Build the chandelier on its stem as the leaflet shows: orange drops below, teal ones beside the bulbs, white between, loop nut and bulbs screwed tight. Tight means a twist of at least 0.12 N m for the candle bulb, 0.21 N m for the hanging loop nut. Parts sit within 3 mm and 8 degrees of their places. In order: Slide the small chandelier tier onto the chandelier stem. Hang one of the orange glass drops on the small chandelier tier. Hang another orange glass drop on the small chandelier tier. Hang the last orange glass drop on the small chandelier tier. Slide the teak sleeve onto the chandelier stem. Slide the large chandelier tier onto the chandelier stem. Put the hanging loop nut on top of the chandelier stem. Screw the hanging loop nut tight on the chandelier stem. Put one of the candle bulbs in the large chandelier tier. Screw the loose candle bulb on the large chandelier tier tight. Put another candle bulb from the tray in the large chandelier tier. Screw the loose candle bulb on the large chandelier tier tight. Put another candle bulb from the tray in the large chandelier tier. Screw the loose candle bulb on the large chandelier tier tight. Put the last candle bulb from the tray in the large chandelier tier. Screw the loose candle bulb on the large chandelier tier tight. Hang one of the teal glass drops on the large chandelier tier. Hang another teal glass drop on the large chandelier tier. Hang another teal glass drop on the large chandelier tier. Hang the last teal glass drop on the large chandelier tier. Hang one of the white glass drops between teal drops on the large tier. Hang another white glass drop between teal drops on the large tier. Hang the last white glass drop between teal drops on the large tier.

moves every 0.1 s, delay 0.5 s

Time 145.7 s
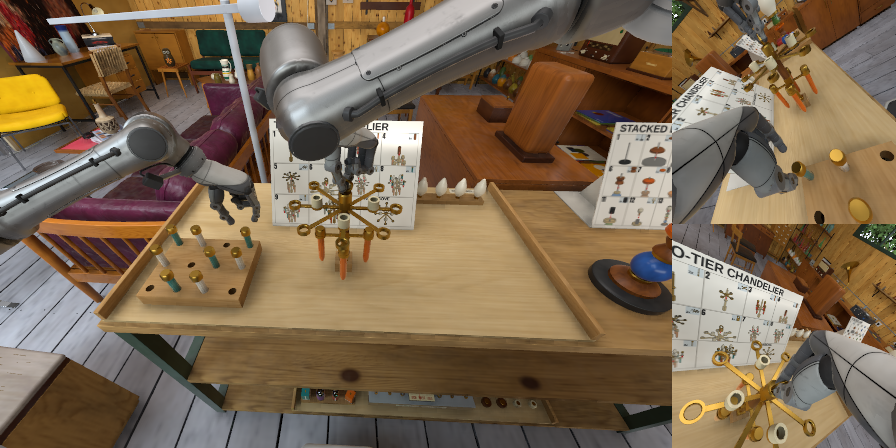C542 R501569358503600498569500572000t517543633i519552634m507547575r489544566e571490316 L446595364497600498402497479021t514475635i516422636m507453580r489456571e366564297

R500498499500501500500t504533483r500501498
R501498499500508500500t504533483m500501498r500502499
R501498498500518500500t504533483
R501498499500525500500t504533483
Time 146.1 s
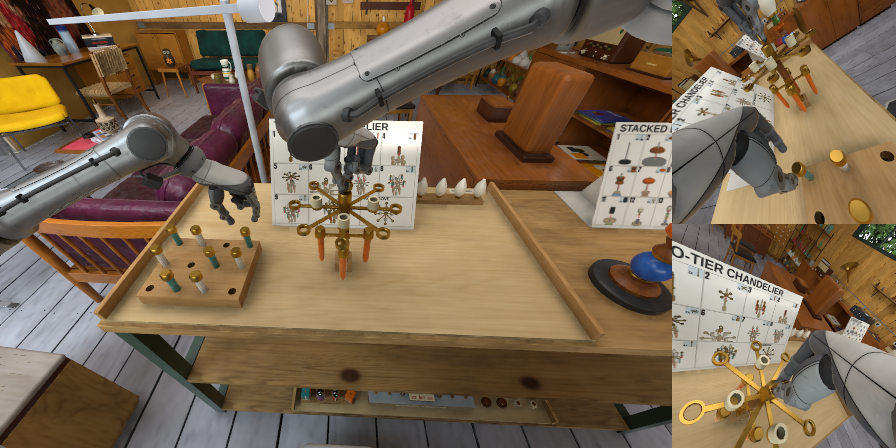C542 R501569358503600498569499572000t517543633i519552634m507547570r489545562e570490316 L446595364497600498402497479021t514475635i516422636m507453580r489456571e366564297

R500498499501528500500t504533483e471491496
R500498499501521500500t504534483e473488492
R501498499500510500500t504534483
R502498499500504500500t504534483
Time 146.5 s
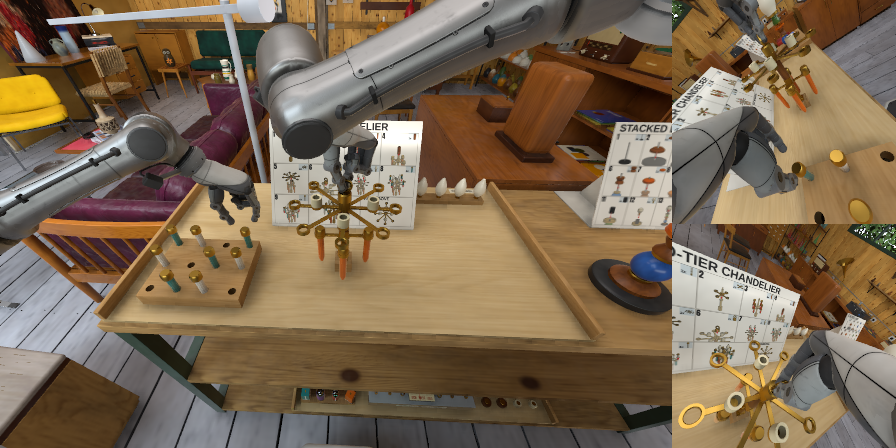C542 R501569359503600497577500563000t517543633i519552634m507548568r489547560e567490316 L446595364497600498402497479021t514475635i516422636m507453580r489456571e365564297

Rt504534483
Rt504534483
Rt504534483
Rt504534483
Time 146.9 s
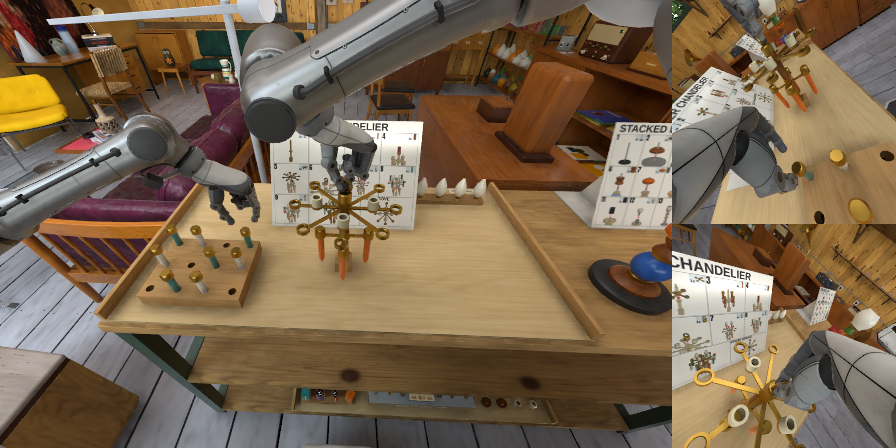C542 R502569360502600496592500540000t517543633i520552634m507548567r489547560e560487314 L446595364498600498402497479021t514475635i516422636m507453580r489456571e366564297

Rt504534483
Rt504533484
R500498499501491500500t503528488i504477487m500500501r500499501
R500497499501477500500t499506497i500498497m500499506r500498505
R501497499500477500500t497485500i497522501m500501508r500497508
R502498498500488500500t496477501i497524502m500499510r500500507
R501499498t496478501i497526502r500499506
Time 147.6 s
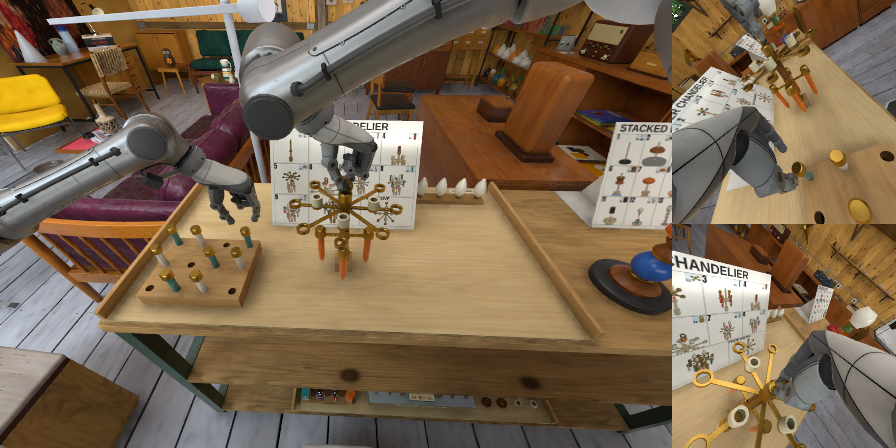C542 R502569360502600496592500539000t517542634i520552634m507548567r489547560e559487314 L446595364497600498402497479021t514475635i516422636m507453580r489456571e366564297

Rt498489500i499512500m500499504
Ri500505500
hold
hold
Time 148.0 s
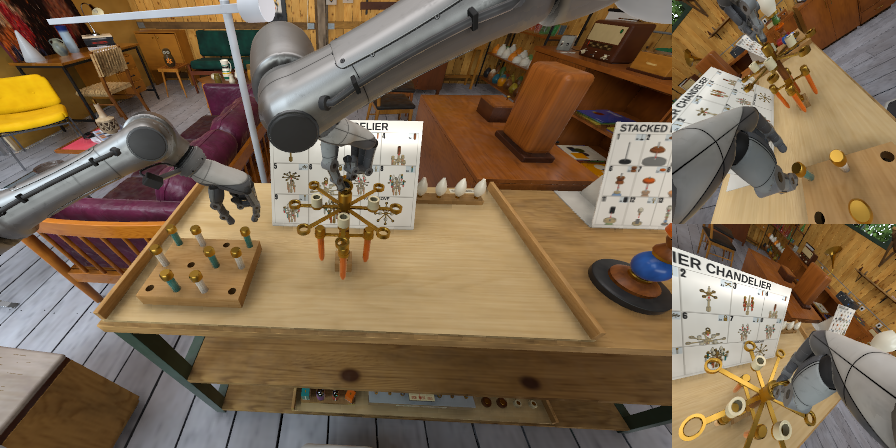C542 R501568359503600497578500563011t515531634i517570635m507548576r489544568e565486314 L446595364497600498402497479021t514475635i516422636m507453580r489456571e365564297

hold
Ri500499500
hold
R502499499
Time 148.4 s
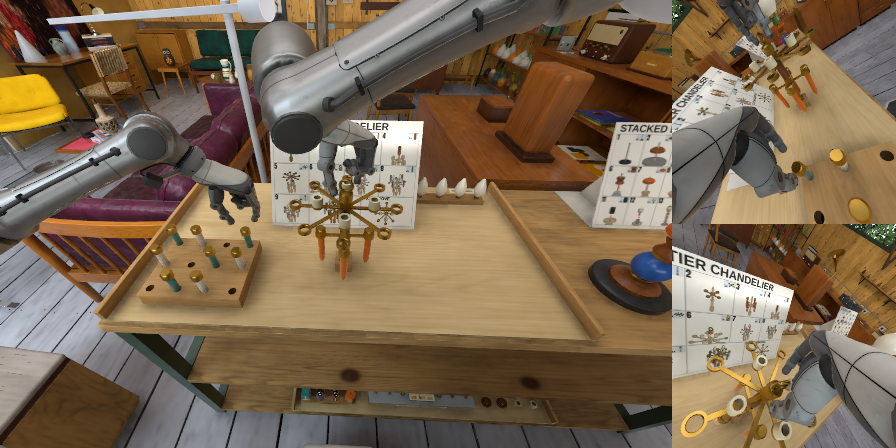C542 R501568359503600497578500563028t514520634i516582635m507547580r489544571e566486314 L446595364498600498402497479021t514475635i516422636m507453580r489456571e366564297

hold
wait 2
R501490499
R501481499
R501478499
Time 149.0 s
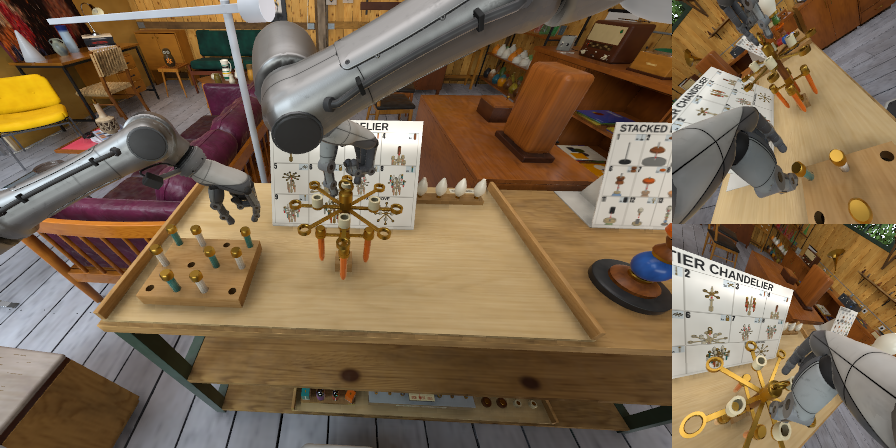C542 R501568359503600497578500563028t514520634i516581635m507547580r489544571e566486314 L446595364498600498402497479021t514475635i516422636m507453580r489456571e366564297

R501482499
R501489499
hold
hold
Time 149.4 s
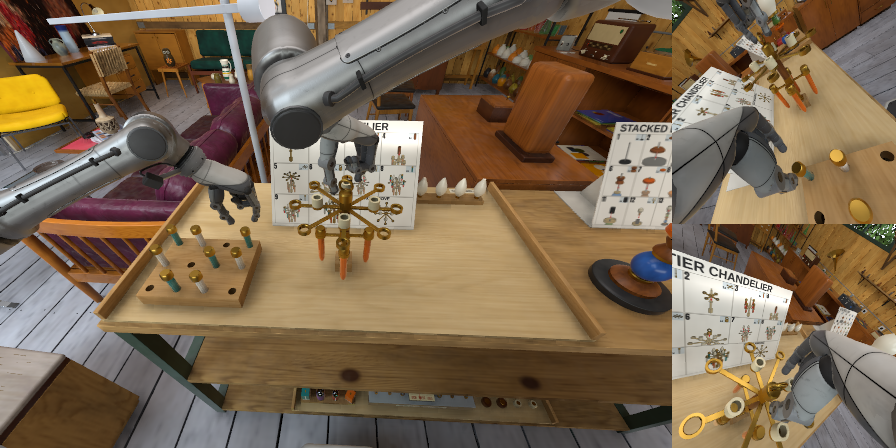C542 R501566359503600497578500563028t514520634i516581635m507547580r489544571e566486313 L446595364497600498402497479021t514475635i516422636m507453580r489456571e366564297

hold
hold
Rt499497501i501505501m499500505
Rt498488502i503515502m499502522
